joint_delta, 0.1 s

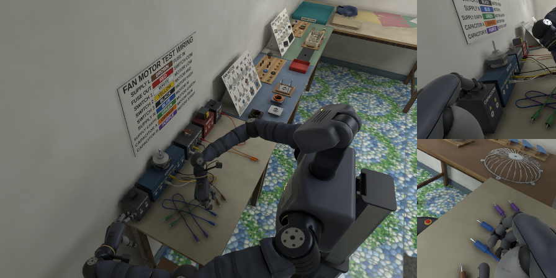R joints 60 29 -84 83 -72 71 134, 411 -52 45, -42 -10 -90, -14 99 -5, 13, tips 17 27 107, 17 67 108, 6 43 74, -10 40 66, -21 39 59. L joints 64 32 -56 28 132 -85 -75, 638 242 152, -16 -58 -80, -44 76 -47, 96, tips 15 12 123, 21 -106 124, 4 -106 125, -13 -107 122, -28 -104 102. Torso joints 733. Camera 188 613 1166, 25 -67 -70, -93 -37 1

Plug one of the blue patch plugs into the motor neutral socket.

R477517506527484429561501t500500500i500500500m500500499r500500500l500500500
